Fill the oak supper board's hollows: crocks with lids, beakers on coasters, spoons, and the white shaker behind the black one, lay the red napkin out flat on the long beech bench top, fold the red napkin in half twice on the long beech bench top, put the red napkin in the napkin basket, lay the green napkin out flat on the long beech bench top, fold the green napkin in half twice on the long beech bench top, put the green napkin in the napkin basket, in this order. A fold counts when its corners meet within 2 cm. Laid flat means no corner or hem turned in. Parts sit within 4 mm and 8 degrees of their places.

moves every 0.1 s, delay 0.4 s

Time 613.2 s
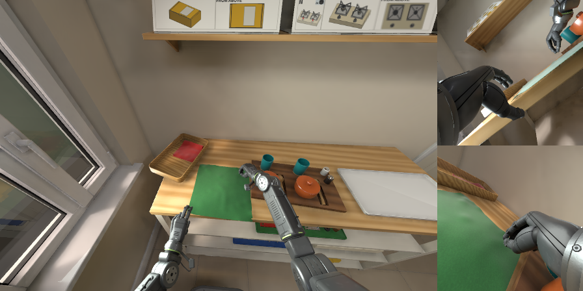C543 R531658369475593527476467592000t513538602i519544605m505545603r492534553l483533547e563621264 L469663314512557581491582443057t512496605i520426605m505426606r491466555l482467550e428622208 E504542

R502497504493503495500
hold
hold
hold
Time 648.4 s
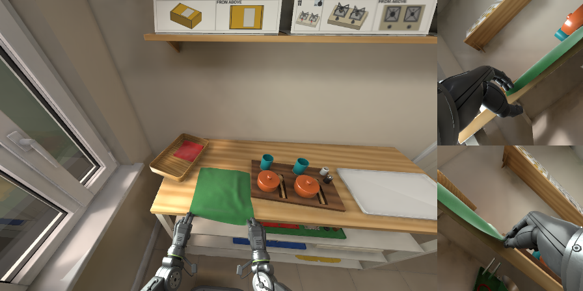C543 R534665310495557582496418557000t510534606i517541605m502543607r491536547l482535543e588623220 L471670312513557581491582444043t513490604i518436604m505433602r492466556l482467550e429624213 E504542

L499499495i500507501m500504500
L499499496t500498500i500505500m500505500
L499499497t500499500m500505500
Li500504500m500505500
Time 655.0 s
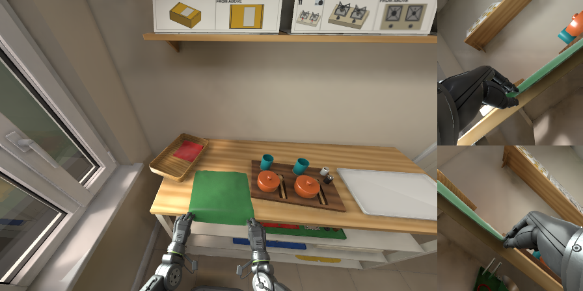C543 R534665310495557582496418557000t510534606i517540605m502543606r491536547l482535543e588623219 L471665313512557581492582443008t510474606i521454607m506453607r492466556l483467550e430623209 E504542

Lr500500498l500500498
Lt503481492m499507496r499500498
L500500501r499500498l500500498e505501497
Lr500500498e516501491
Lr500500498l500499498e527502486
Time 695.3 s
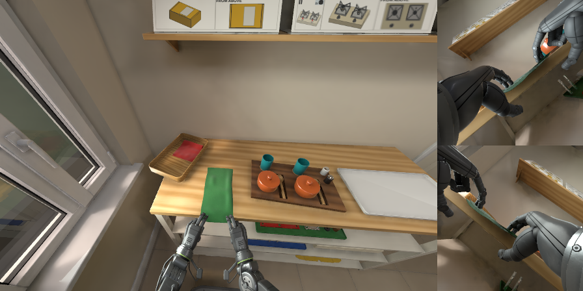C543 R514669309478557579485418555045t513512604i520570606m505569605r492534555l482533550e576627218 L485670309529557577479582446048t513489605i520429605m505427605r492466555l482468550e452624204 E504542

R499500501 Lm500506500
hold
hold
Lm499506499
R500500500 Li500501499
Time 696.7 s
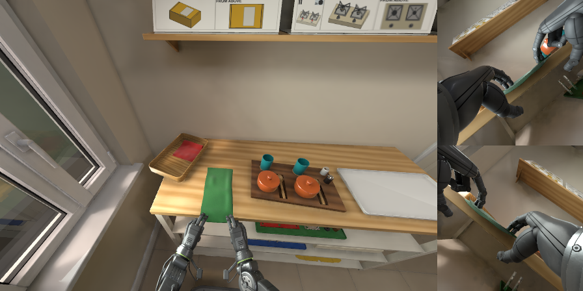C543 R514669309478557579485418555044t513512604i520568606m506568605r492534556l482533550e576627219 L485670310529557576479582446047t513490605i520431605m505430605r492466555l482468550e451624204 E504542

R499494503t500509500i500493500 L501495503i500501500m500502500
R499494503t500511500i500493500m500493500 L501495503t500497500i500506500m500507500
R499495503t500507500i500493500 L501495503t500490500i500512500m500512500
R499495503i500493500m500495500 L501495502t500496500i500505500m500505500
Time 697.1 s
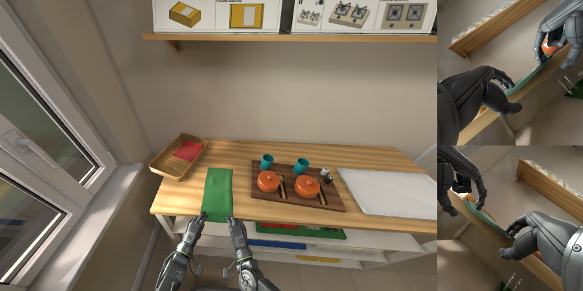C543 R513668310478557579485418555031t513517605i520561606m506561605r492534556l482533550e576627218 L485668311529558576479582446035t513482605i520438605m506430605r492466555l482468550e451625205 E504542

R500495502t500504500i500493499m500494500 L501495502t500496500i499506500m500505500
R500496502t500504500i500492499m500495500 L501496501t500496500i499506500m500505500
R500497501t500505500i500493500m500494500 L501496501t500496500i500506500
R499498500t500505500i500494500m500494500 L501497501t500495500i500507500m500505500
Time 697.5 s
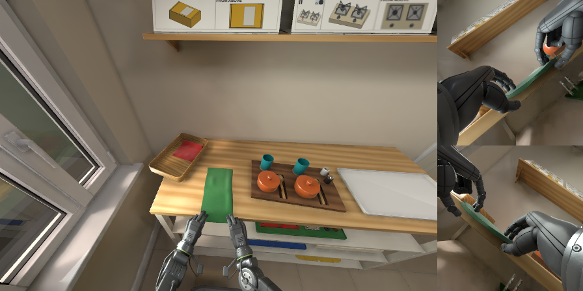C543 R513666311478558579485418555014t513527605i520553606m506554605r492534556l482533550e576627218 L485667312529558576479582446022t513476605i521444606m506440605r492466555l482468550e451625205 E504542

Rt499505500i499493499m500494500 Lt500495500i500507500m500505500
Rt499506500i499492498m500493499 Lt500495500i500507499m500505500
Rt500507499m500493499 Lt500495500i500508498m500505500
Rt500509499i499497499m499492499 Lt500494500i499508498m500506500
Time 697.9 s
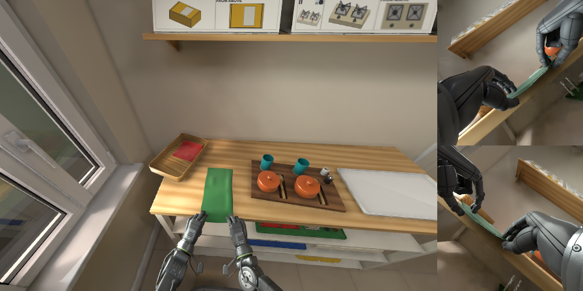C543 R513665311478557579485418555003t513531605i521546606m506548606r492534556l482533550e576627218 L486665313529558576479582446012t513473605i520450606m506445605r492466555l482468550e451625205 E504542

R500501501t501511497i498494498m499493497r500500499l500500499 Lt500493500i499506499m500506500
Rt501518494i496491496m498490494r500500497l500500498 Lt500492499i498501499m500507499
Rt502524491i495487495m498486492l501500498 Lt499494499m499508499
Rl501500498 Lt500490497i498506498m499506497
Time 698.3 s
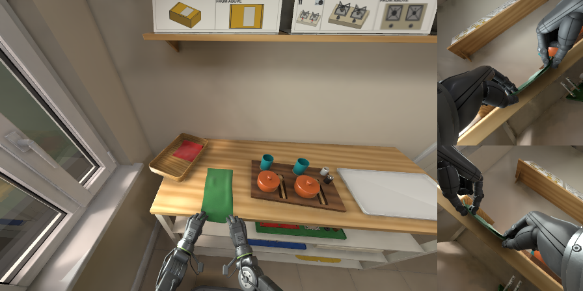C543 R513664311478557579485418555000t513533606i521543606m506545608r492534556l482533550e576627218 L486665313529557576480582446003t513469606i522456606m506450606r492466555l482468550e451625205 E504542

Rm499487493r500500498l501500498 Lt501482494i498511496m499510495r500500498l500499499
Rr500500498 Lt502476492i496513495m499512494l501500498
Rr500500498l500500498 Lt502475491m499512494r500500497l501500498
Rr500500498l500500498 Ll501500498
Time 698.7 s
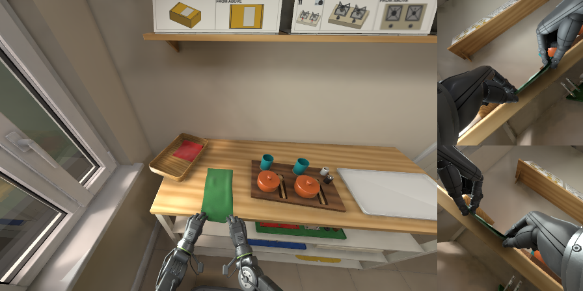C543 R513664312478557579485418555000t511534606i518544606m504544607r492534553l483533548e576627218 L486665313530557576480582446001t513468606i520456606m506452608r492466555l482468550e451625205 E504542

Rr500500498 Li499514494r500500498l500500498
Rr500500498l500500498 Lr500500498l500500498
Rr500501498l500501498 Lr500500498l500500498
Lr500500498
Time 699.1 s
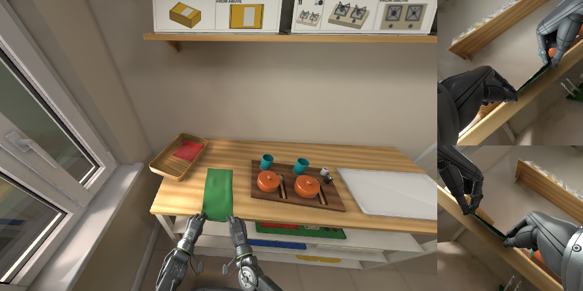C543 R513664312478557579485418555000t511534606i517544606m504544607r492534551l482533546e576627218 L486665313530557576480582447000t511466606i516456606m507454606r492466552l483467548e451625205 E504542

R501500501499501500500r500501499 L499501502499500500500r500500498l500499498
R501496502497501500500l500501499 L500497503497500500500
R501490504495501500500r499501499 L500491505495499501500r499499498
R501482507492500500500 L500482507492499501500l500499499
R501477510490500501500 L500476509490499501500
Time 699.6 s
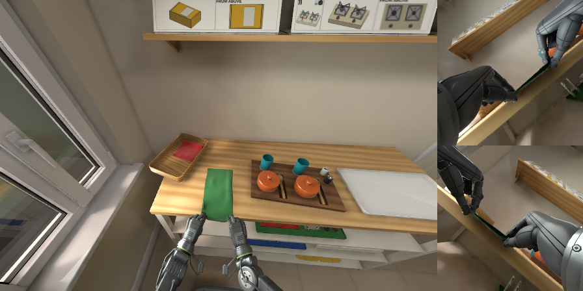C543 R513664312478557579485418555000t511534606i517544606m504544607r492535548l482534543e576627218 L486665313529557576480582446000t511465606i516455606m507454606r492466549l482467545e451625205 E504542

R501476513487500501500e467500474 L500474512488500501500t503478492r500499499
R502474516487500501500e465501481 L501475516486500501500t503477491
R502473519487500502500e487503501 L501476519485500501500r500499499
R501473521487499502500e518503527 L501477522485500501500
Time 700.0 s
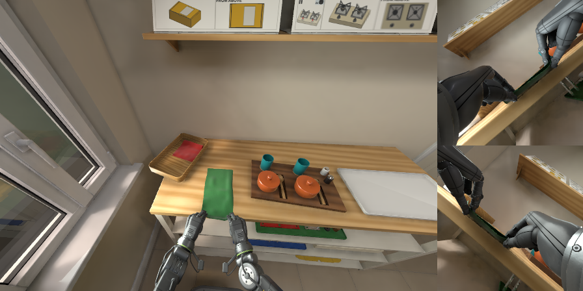C543 R513660313479563574485423562000t511534606i517544606m504544607r491536547l482535543e573627213 L486661314528563572479578440000t512465606i516455606m507454606r491465548l482466543e447624204 E504542

R502476523485499501500e537501547 L501478524484500501500r500499500
R502480525483499501500e541498557 L502479526483500501500
R502483526482499500500 L502480529483500501500
R502485528482499500500 L502482530483500501500
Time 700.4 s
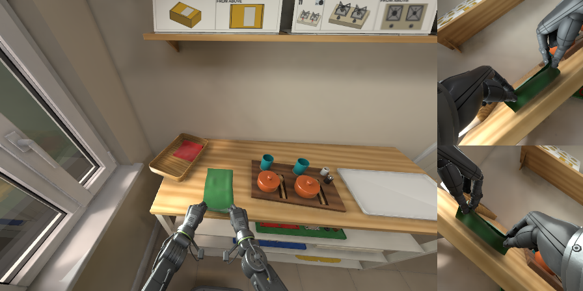C543 R514653319478573565487432572000t511534606i517544606m504544607r491536547l482535543e568627212 L487654320528573562479568429000t512465606i516455606m507454606r492465547l482465543e438626211 E504542

R502486529482499500500 L501484531483501501500
R502488531482499501500 L501486532483501501500
R502489532482499501500 L501488532483501502500
R502490534483499501500 L501490534483500502500
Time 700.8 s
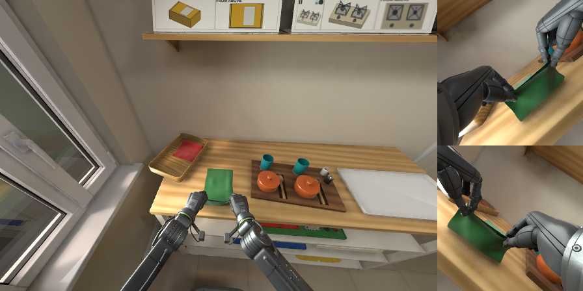C543 R514647326477583551487445583000t511534606i517544606m504544607r491536547l482535543e578627229 L487648328527583548479554418000t512465606i516455606m507454606r492464547l482465543e428627225 E504542

R503492534484500501500 L502493534484500501500
R503495534486500501500 L502495534486500501500
R504497534487500501500 L502497534487500501500
R504500534487500500500 L502499534488500501500
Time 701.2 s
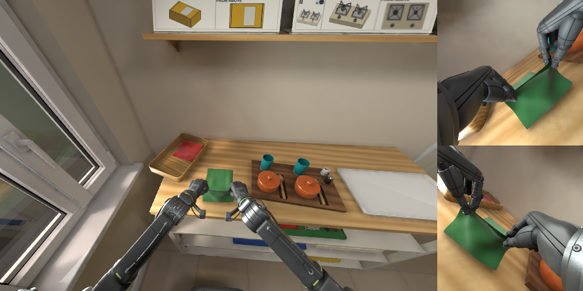C543 R514644336476591535487462591000t511535606i517544606m504544607r491536547l482535543e580624246 L487645337527591532478538410000t512465606i516455606m507454606r492464547l482465543e426625243 E504542

R504503534487500500500 L503501534488500501500
R504505534488500501500 L502504534488500501500
R504508533490500501500 L502507533490500501500
R503510532492500501500 L501510531492500500500
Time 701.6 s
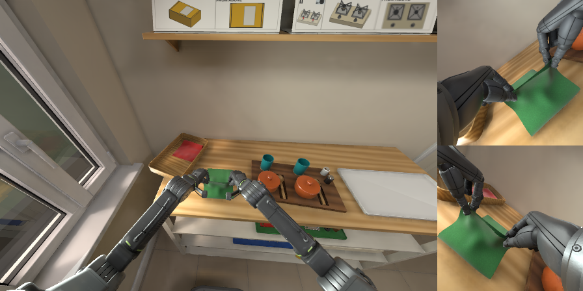C543 R514644346475595520487476596000t511535606i517544606m504544607r491536547l482535543e579620259 L487644348526595517478523405000t512465606i516455606m507454606r492464547l482465543e428623258 E504542

R502513531493501500500 L501513529493500500500
R502515530493501500500e485483529 L501515528493500500500
R503517528493501500500e487480529 L500517529493500501500
R504518527493501500500e486480528 L500519529494500501500
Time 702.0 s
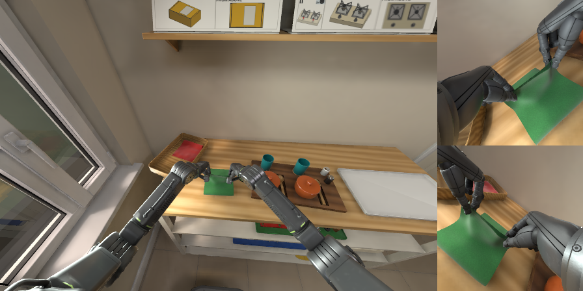C543 R515646356475596509487488598000t511535606i517544606m504544607r491536547l482535543e575615269 L488646358525597506478512403000t512465606i516455606m507454606r492464547l482465543e432618269 E504542

R504520526493500500500 L501520526494500501500
R504520524494500500500 L501520522494500501500
R503517519495500500500 L500517517495499501500
R502513514496501500500 L500513512496499501500
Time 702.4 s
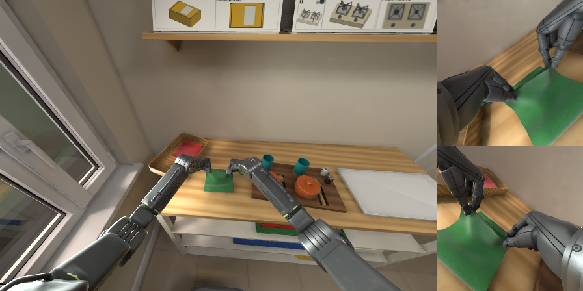C543 R515651365474597501487496599000t511535606i517544606m504544607r491536547l482535543e570610278 L488652367525597498477504403000t512464606i515455606m507454606r492464547l482465543e437614278 E504542

hold
L500503502
R501501500 L500501500500500500500
hold
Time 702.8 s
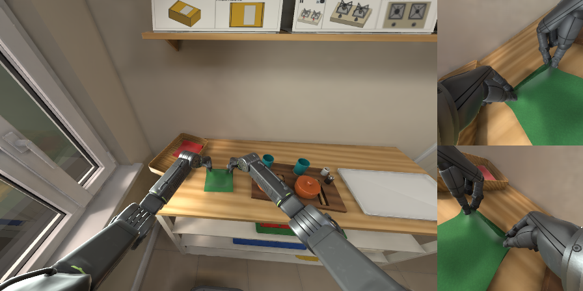C543 R515657372474596494486502599000t511535606i517544606m504544607r491536547l482535543e564605284 L488657373525596492478497403000t512464606i515455606m507454606r492464547l482465543e443609285 E504542

hold
hold
R501501499499500500500 L500500502499500500500
R501503500 L500501504
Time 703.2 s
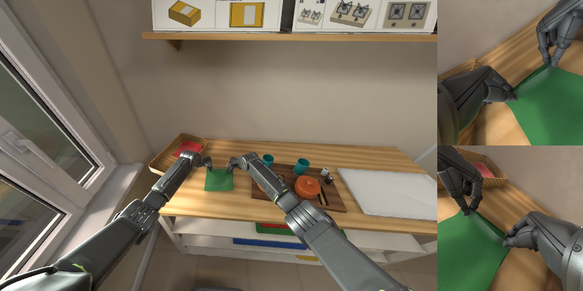C543 R515658373474596494487503599000t511535606i517544606m504544607r491536547l482535543e562604285 L488659374525596491478497403000t512464606i515455606m507454606r492464547l482465543e444608286 E504542

R501504501498500500500 L500502506
R501504502499500499500 L500503506
R501504501 L500503506
R500503500 L500503505
R500502499 L500502503
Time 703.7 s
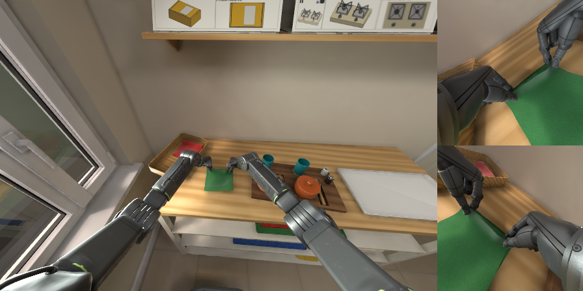C543 R515658373474596493487504599000t511535606i517544606m504544607r491536547l482535543e561603286 L488659375525596490478496403000t512464606i515455606m507454606r492464547l482465543e445607287 E504542

hold
hold
hold
hold
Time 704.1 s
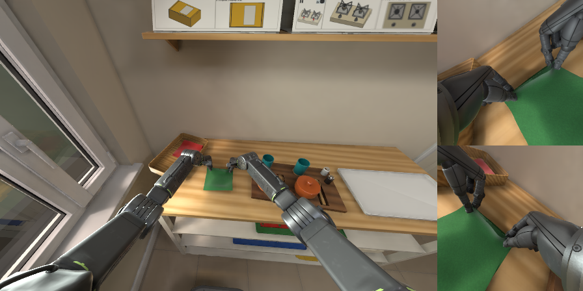C543 R515660374475596492487505599000t511535606i517544606m504544607r491536547l482535543e560602287 L488660377525596490478496403000t512464606i515455606m507454606r492464547l482465543e447605289 E504542

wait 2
Li501515494l500499500
Rt503517494i500489496m500491495r500500501l500500501 Lt502483494i502512496m498507496r500500501l500500501
Rt502503498i502499499m501502498r501498502 Lt501498498i503504498m498498498r500501504l501502502
Rt501489499i502512500m501513499r500500504l501499504 Lt500512499i502489500m499490499r500502507l501503504
Rt500485499i500514499m501515499r500499507l501498506 Lt499515499i500485500m500488500r500501504l500501505
R500499499t500485499i500515499m500512499 Lt499515499i500484499l500500504
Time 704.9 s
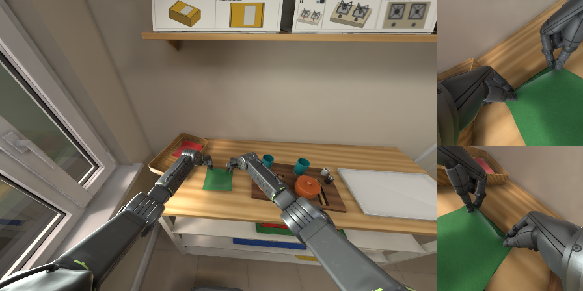C543 R515660374475596492487505599000t511535606i517544606m504544607r491536547l482535543e560602287 L489661378525596490478496403000t512464606i517455606m507454606r492464547l482465543e448605290 E504542

Rt500492499i500507499 Lt500508499i500492498r500500502
Ri500502500m500501500l500500501 Lt500502500i500498500l500500502
Ri500499500l500500501 Li500501500l500500501
Li500501500
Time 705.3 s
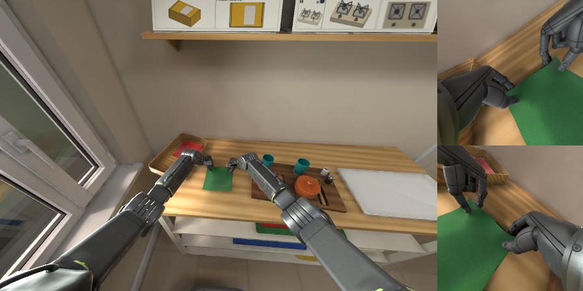C543 R516660374475596492487505599019t512524605i520555606m505556605r491534553l482533548e560602287 L488661378525596490478496403019t513476605i520445606m506444605r492466553l482467548e447605290 E504542

Lr500501501
hold
hold
hold
hold
